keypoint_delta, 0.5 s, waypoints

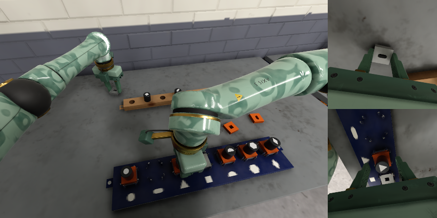R 47 375 135, -1 100 1, -21 -1 98, 60. L -237 421 492, 1 100 0, 98 -1 -22, 40. Base. Head 0 49. Camera 441, 0 75 66, 100 0 0

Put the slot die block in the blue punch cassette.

R520457514504500501500501500 L534454439490499507510500496 B500500500 E501500
